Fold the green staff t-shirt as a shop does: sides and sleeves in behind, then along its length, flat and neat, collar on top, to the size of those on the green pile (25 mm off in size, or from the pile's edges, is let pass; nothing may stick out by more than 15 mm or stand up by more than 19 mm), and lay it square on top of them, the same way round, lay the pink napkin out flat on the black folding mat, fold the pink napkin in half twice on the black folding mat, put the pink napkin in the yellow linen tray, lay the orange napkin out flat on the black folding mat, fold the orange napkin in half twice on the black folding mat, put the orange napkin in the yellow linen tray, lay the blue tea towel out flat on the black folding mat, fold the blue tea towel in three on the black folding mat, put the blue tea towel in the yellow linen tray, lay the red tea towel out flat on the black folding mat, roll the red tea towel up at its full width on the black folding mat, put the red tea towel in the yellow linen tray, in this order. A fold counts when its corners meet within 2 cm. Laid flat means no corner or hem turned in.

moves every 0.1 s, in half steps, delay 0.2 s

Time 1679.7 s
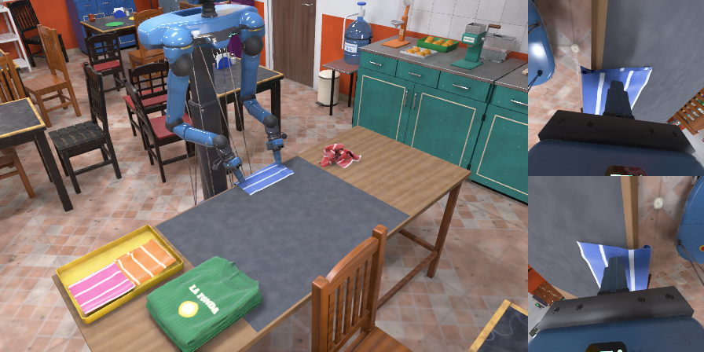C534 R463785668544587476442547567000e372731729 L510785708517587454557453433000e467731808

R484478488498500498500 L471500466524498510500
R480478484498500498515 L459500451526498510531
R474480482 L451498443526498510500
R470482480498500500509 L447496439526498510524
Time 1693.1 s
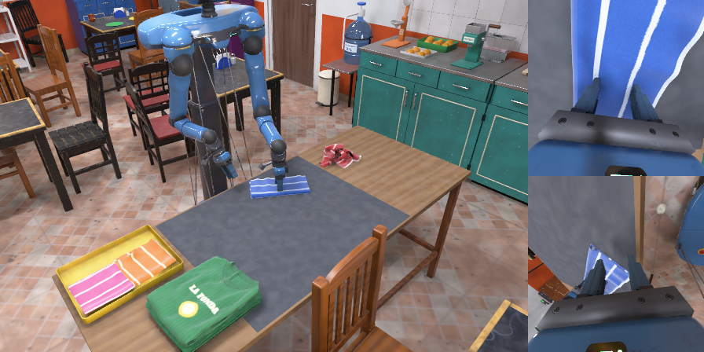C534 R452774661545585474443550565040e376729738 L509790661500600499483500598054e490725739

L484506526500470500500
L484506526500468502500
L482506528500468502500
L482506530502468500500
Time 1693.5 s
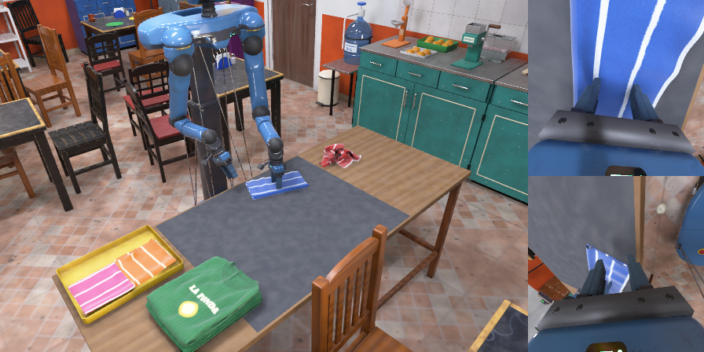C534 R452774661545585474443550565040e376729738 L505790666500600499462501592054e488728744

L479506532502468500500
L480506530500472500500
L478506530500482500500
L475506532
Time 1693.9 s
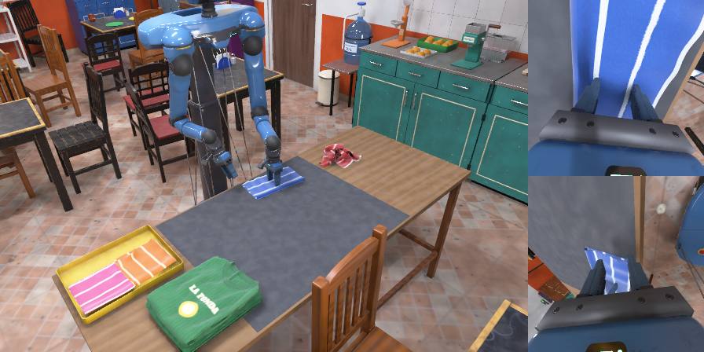C534 R452774661545585474443550565040e376729738 L502790671500600500441500581054e486730750

L473506534502498502500
L473506532502498502500
L480506526500498500500
L486506520500498500500
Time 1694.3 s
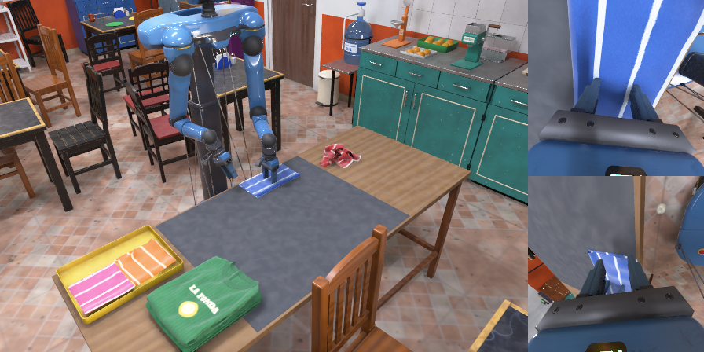C534 R452774661545585474443550565040e376729738 L497790678500600499435500576054e483733757

L492506512
L496506506
hold
hold
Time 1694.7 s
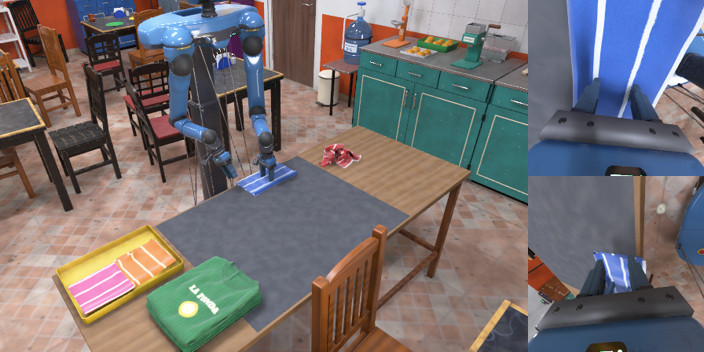C534 R452774661545585474443550565040e376729738 L494790681500600499434501575054e482734761

L494506508
L490506514
L486506518
L486504520
L486504520
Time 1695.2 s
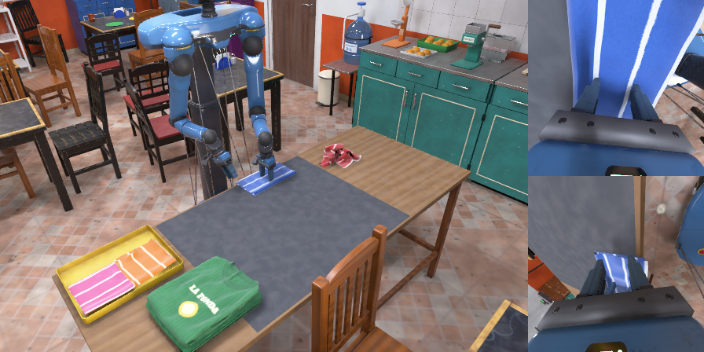C534 R452774661545585474443550565040e376729738 L493790682500600499434501575054e482734762

L490504516502502500500
L494504508
hold
hold
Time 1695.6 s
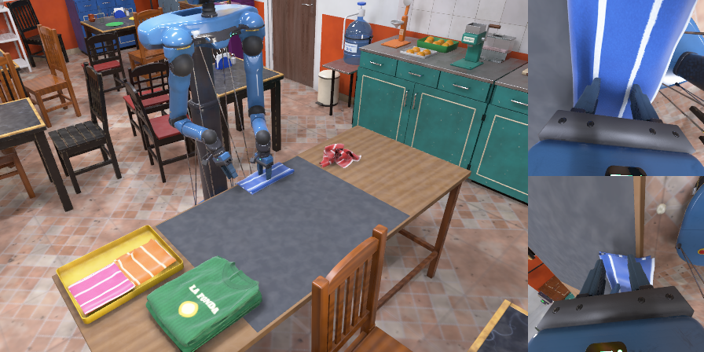C534 R452774661545585474443550565040e376729738 L490790685500600500434500575054e481735765

hold
hold
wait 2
L498496502
L498486502
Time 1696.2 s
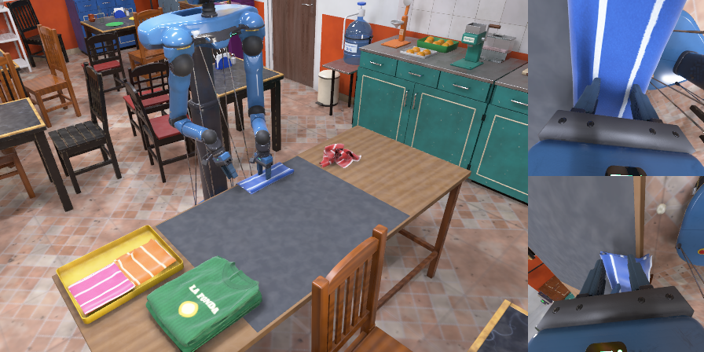C534 R452774661545585474443550565040e376729738 L490790686500600500434500576054e481735765

L500478500
L502474500500502500500
L502478500500514498500
L502484500500526496500
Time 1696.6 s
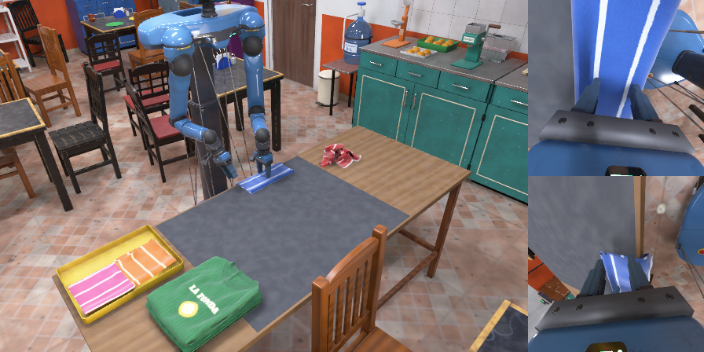C534 R452774661545585474443550565040e376729738 L490787686500600500435500576055e481735765

L504486500498534496500
L506486502500534496504
L506488502500534494500
L506490502500534494500
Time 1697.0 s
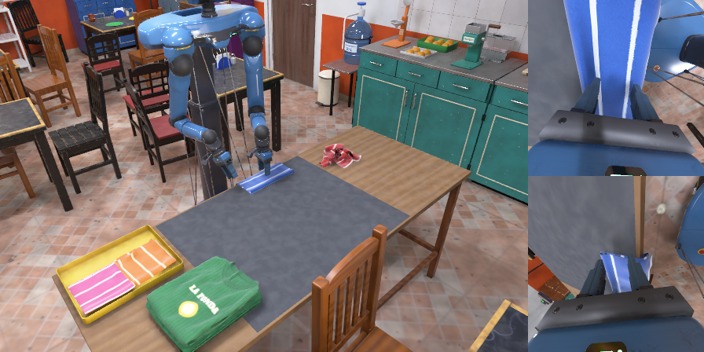C534 R452774661545585474443550565040e376729738 L491783686502600499451502587055e481735765

L508490504500534494500
L510490504500534496500
L510492504500534496500
L510492502500534494504
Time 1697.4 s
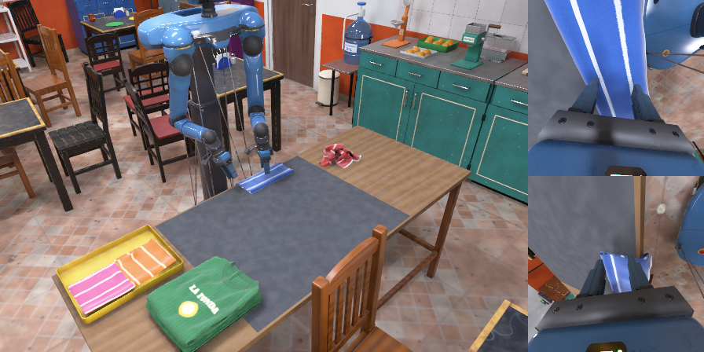C534 R452774661545585474443550565040e376729738 L492781686506600498476504597059e481735766

L512492502500532494500
L512492504500532496500
L512492506498534496500
L514492504498534494500
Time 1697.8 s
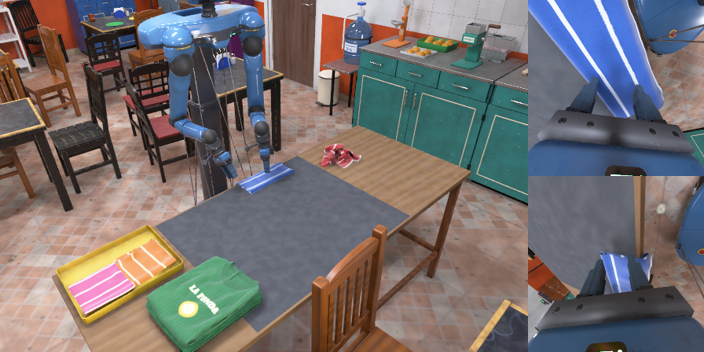C534 R452774661545585474443550565040e376729738 L495779687509599496502504600063e481735767

L514492504500534494500
L514492504500534494504
L514494504500534494500
L514494506500532496508
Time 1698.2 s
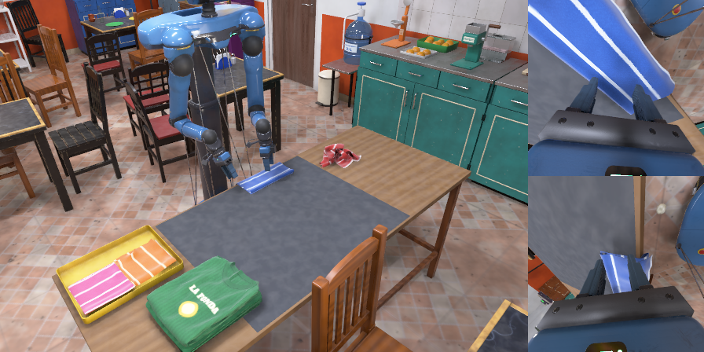C534 R452774661545585474443550565040e376729738 L498777688511599492528504596063e481735770

L514494506500532496500
L512494506500534494500
L512496504500534494500
L512496504500534496500
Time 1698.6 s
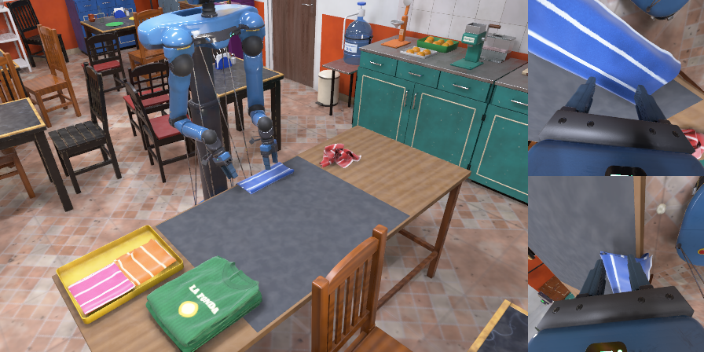C534 R452774661545585474443550565040e376729738 L501776689513599489552503585071e481736772

L512496504500534496500
L510496504500532494500
R502500500498502500500 L510496504500532492500
R502498498496502500505 L512496504502532488500
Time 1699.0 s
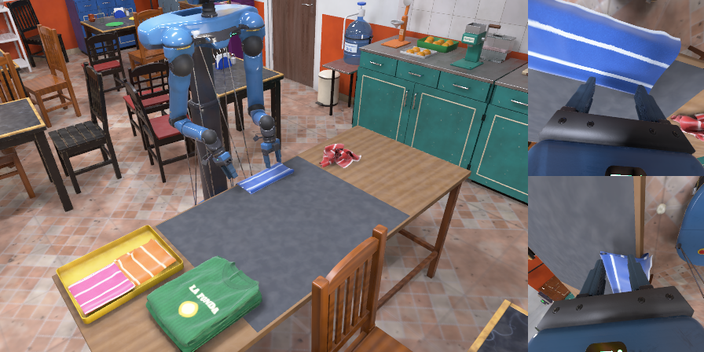C534 R452774661545585474443550565040e376729738 L504775690513598485573501569071e480736775

R506498498496502502500 L514496506504532488500
R508498498496502502500 L512496506504532488500
R512498498496502500500 L512496506504530488500
R514498498496502500505 L514496508504530488500
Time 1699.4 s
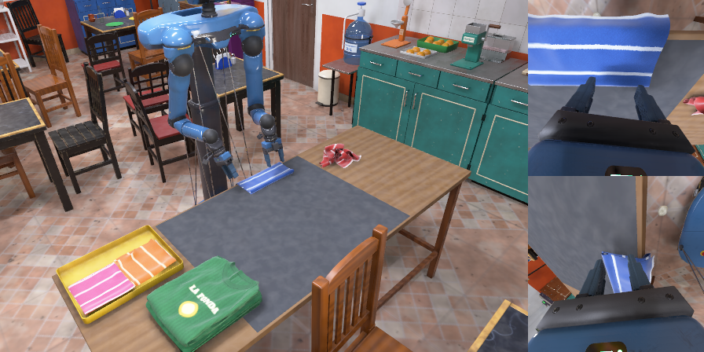C534 R453774660544585472444551565045e374729737 L506774691517597484587493549071e480736777

R516498500496502502500 L516496508504532488500
R518496498 L516496508504532488500
R520496498498502500500 L516496506504532488500
R522496498496504500505 L516496506504532488500
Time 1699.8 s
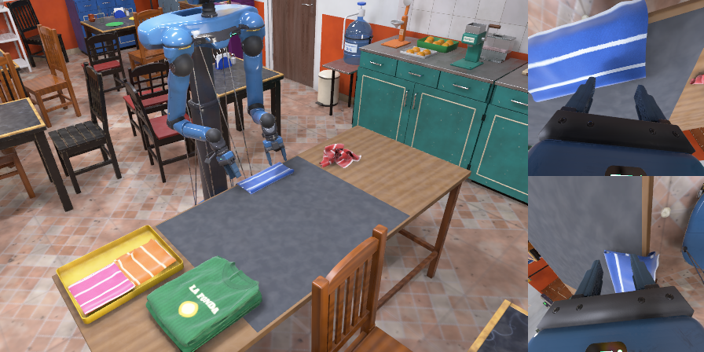C534 R457773660543585468444552564050e373729734 L509774693522596482595483526071e480736779

R522496498496502502500 L516496508504530488500
R522496498496502502500 L514496508504530488500
R522496498 L514496506504532488500
R522496498498502500500 L514496506504530488500
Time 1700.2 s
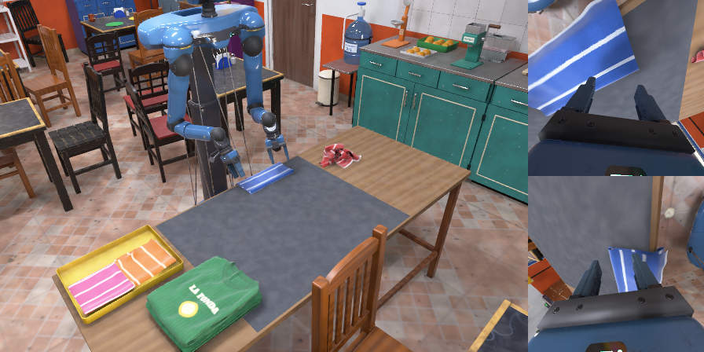C534 R461772659542584465445554564055e374731730 L513773694526594479597474502071e479736782

R514498498 L508498504502518492500
hold
hold
R508498498498500502505 L504498502502512496500
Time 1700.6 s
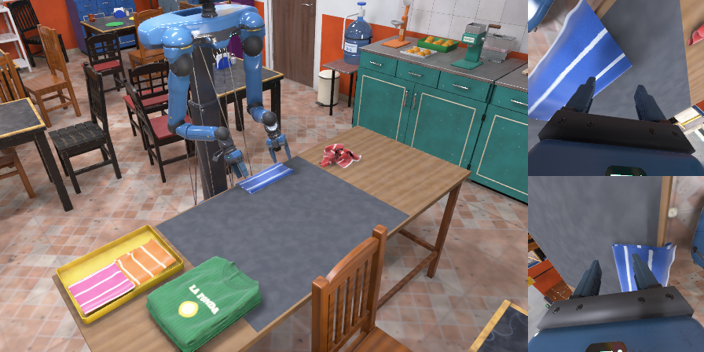C534 R465772659541584464446554564055e376732726 L515772695528593476593468484071e478736784

R518498496496502502500 L510496506502526490500
R520498498 L512498506504532488500
R520496500496502502510 L512498506504532488500
R518496498496502502500 L510496504504532488500
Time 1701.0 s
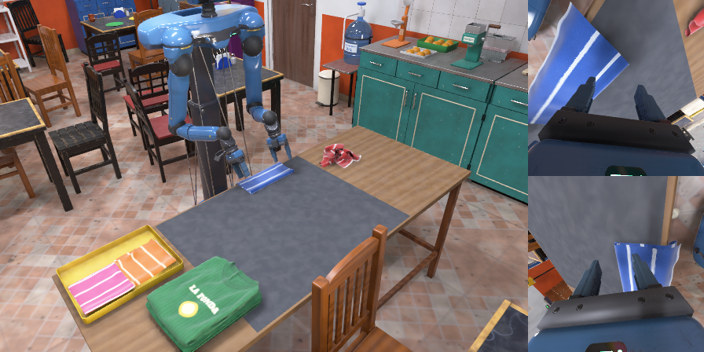C534 R468772659540583462446555564060e377732724 L517772696529592474589464472071e478736786

R514498498496502500505 L510496504504532488500
R510498498496502500500 L508498502504532488500
R510498498496502502500 L506500502504532488500
R508498500 L504500500504532488500
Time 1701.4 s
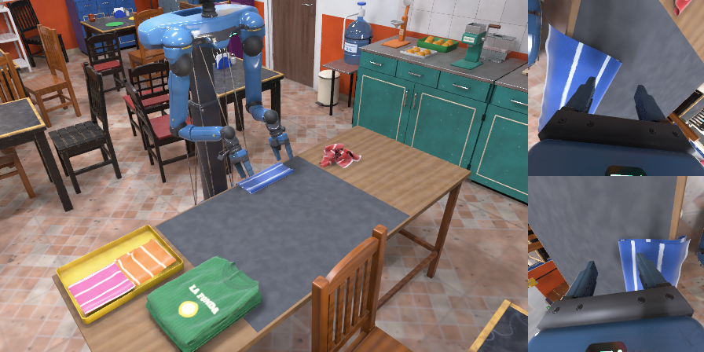C534 R471771658539582459446557563070e379733721 L519771697531590470575458450071e477736789

R504498500498502500500 L502498498502528488500
L500498500502518494500
R500500500 L498498500500506498500
L500500500
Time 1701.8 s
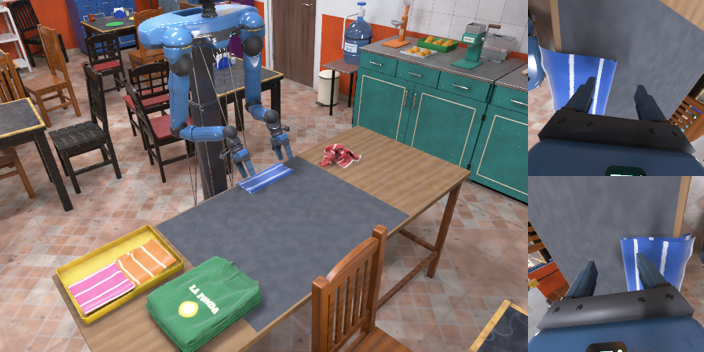C534 R472771658538582457447557562070e380734720 L520771697531588465558453434071e476735791

hold
B499500500
B492500500
B479500500
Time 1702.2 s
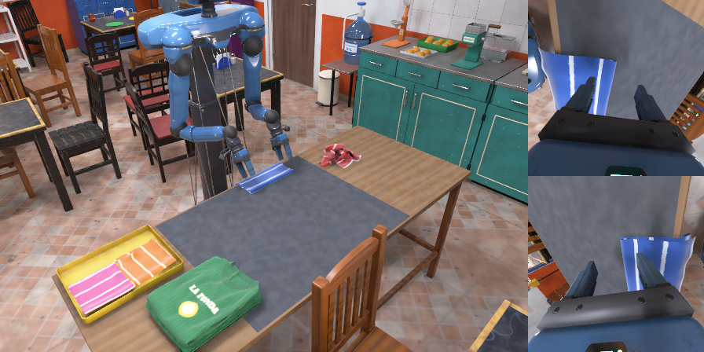C534 R472771658538582457447557562070e380734720 L520771697531588464557453433071e475735792

R496496504498500500500 L496496504 B464500500
R492494508498500500500 B452500500
B445501499
B443501499
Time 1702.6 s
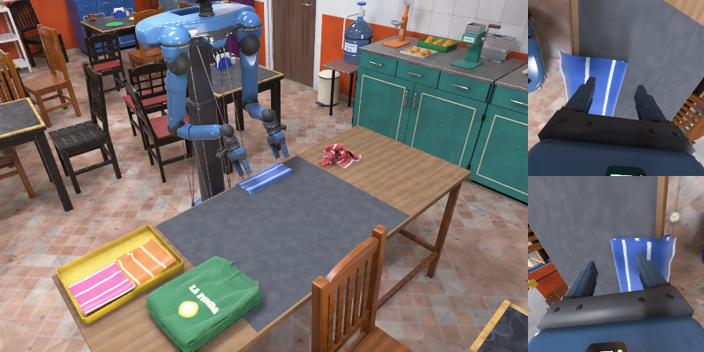C534 R466772666537582457446557562070e374734726 L513772705530589465558454433071e470735798

B444500500
B451500500
B462500500
B474500500
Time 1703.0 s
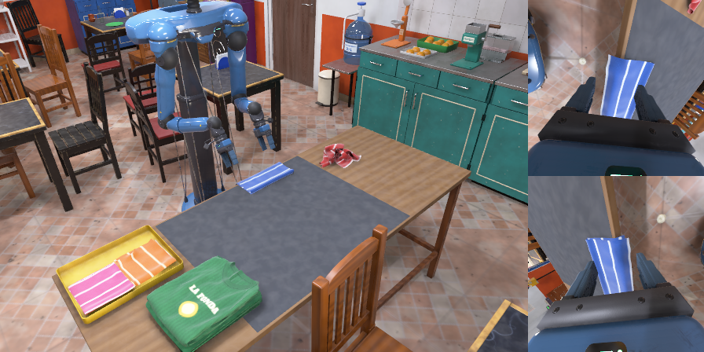C534 R448771686537582456447558562070e358734745 L496771725531588464557453433071e454735817

B488500500
hold
hold
hold
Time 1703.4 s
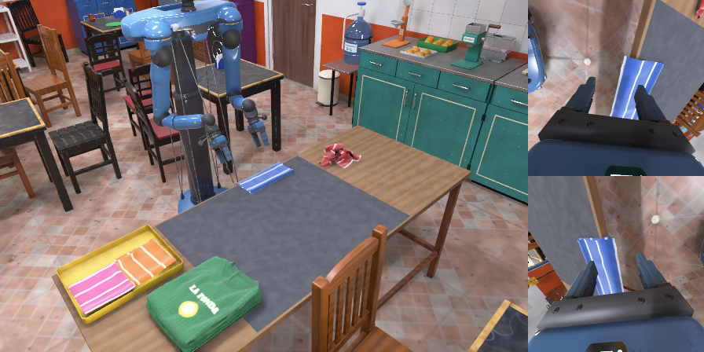C534 R442771693538582456447558562070e350734755 L489771732531588464557452433071e446735827

hold
hold
hold
hold
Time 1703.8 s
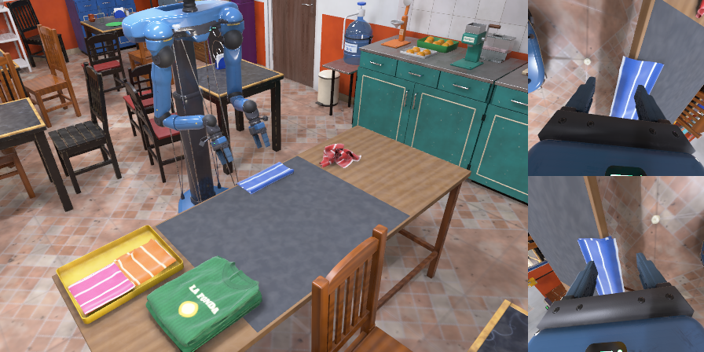C534 R443771692537582456447557562070e350734754 L490771731531588465557453433071e446735826

hold
hold
R502500498494500496500 L502500498494500494500
R502500498488500490500 L502498500486500488500
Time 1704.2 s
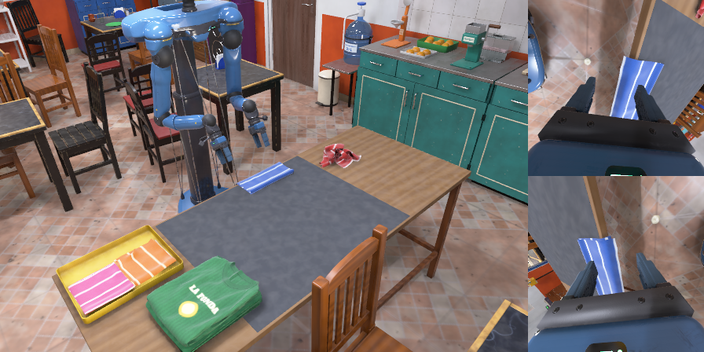C534 R443771693537582456447557562070e350734754 L490771731531588464557453433071e446735826

R502500500486500488500 L502500500482500486500
R502500500486500488503 L504502500484500486503
R504504496486500488500 L506506498484500486500
R506510496488500488500 L506508496484500486500
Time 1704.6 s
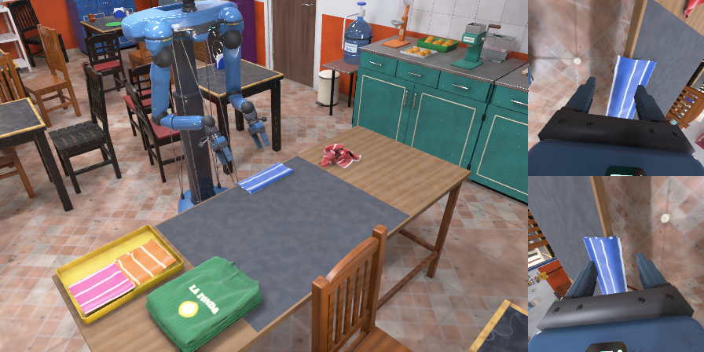C534 R443771692543575450451566557070e347733755 L491771731538581456553442438071e445734831

R508510496488500488500 L504510498484500486500
R506510496486500490500 L504510498484500486500
R504510498486500490500 L504510498482500486500
R506512498486500488503 L504512500484500486503
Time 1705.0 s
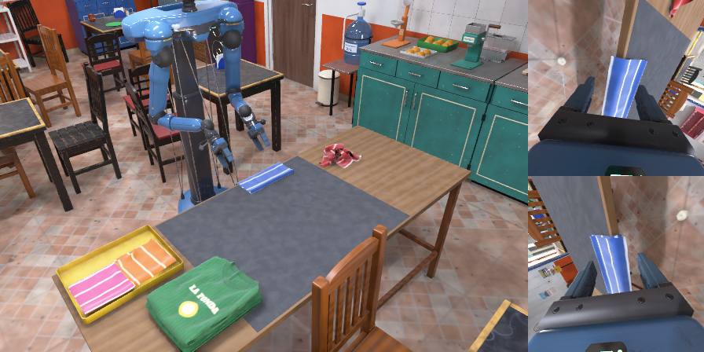C534 R445773691549566443457575550073e343732756 L492773731546571447546430446074e443733838

R506512498486500488500 L504514500484500486500
R506512498486500488504 L504516500484500488504
R506514496486500488500 L504516500484500488500
R504516496488500488500 L504514498484500486500
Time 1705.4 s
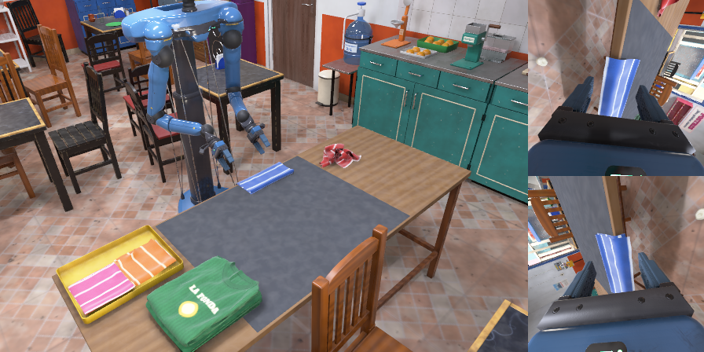C534 R446776691554555436464584542080e340731756 L493776730553559439538419455081e443732843

R504516496488500488500 L504516500484500486500
R504516498486498490500 L504518500484500486500
R504516498486500490500 L502516500484500486500
R502516498486500488500 L502516498484500486500
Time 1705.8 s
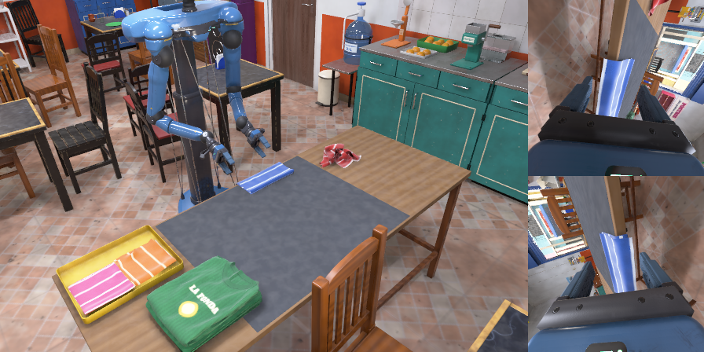C534 R447779690559543431472590533080e340731755 L494780730559545433529411466081e444731845

R502520498486500486500 L502520498482500486500
R504526498484500486500 L502524496482500486500
R502530496482500486500 L502528496482500486500
R502532496482500486500 L504532498482500486500
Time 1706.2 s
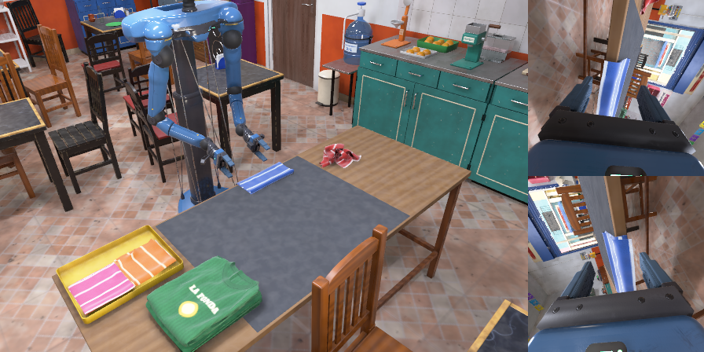C534 R448784689562530427481595523080e342732753 L494784730563529428519404478081e445731843

R502530498484500484500 L502530498482500484500
R502526500484500484500 L502526498482500484500
R502520500482500486500 L500520498482500486500
R502514502484500486500 L500512498484500488500
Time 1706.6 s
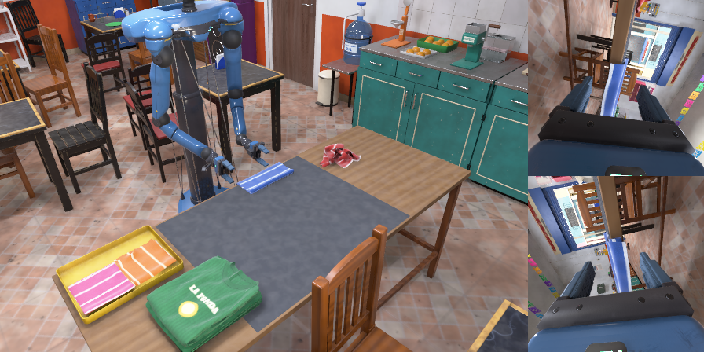C534 R448791689564513425492599510080e349734751 L495791729565512425507401491081e446734836

R502506502490498490500 L500506498490500492500
L500500500
hold
hold
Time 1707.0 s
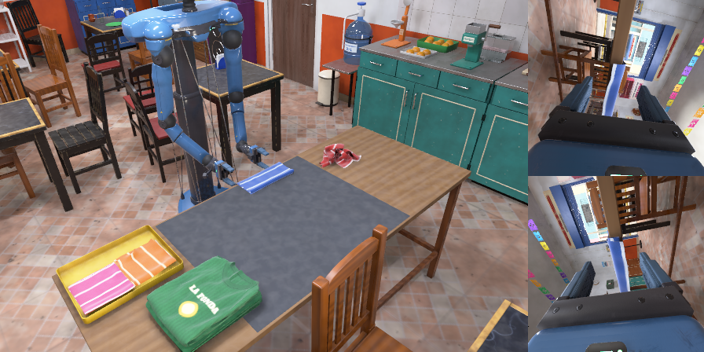C534 R448793689566500425500600500080e357735748 L495794729565500424500400500081e448735827

R498500500 L500500500
hold
R504498492500500500496 L508494494500500500496
R514492482 L518484486
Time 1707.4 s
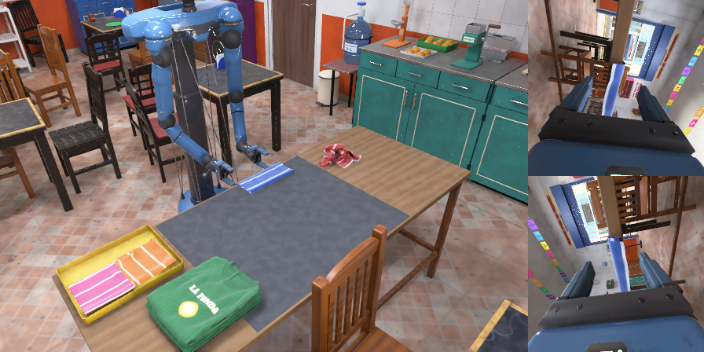C534 R448793689566500425500600500080e357735748 L495794729565500424500400500081e448735827

R522490472 L528480478
R531490466500500502506 L534480471500500500506
R531492464500502500505 L535484469500500500490
R527498468 L528492472500500500496
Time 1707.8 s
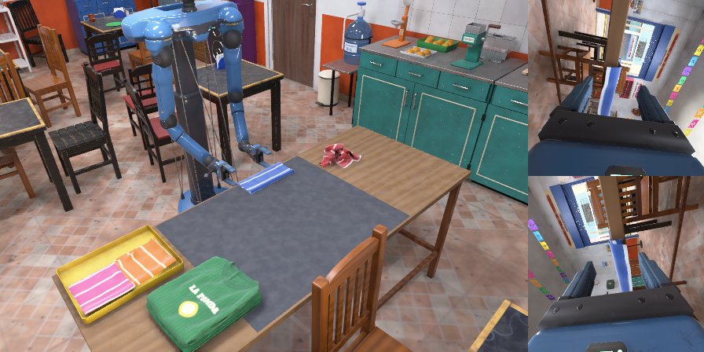C534 R452792685566500425500600500076e359736748 L499790725565500424500400500076e447735827

R522502474 L522498474
R518502478 L518500478
R514500482 L514500482
R510498488 L510500488
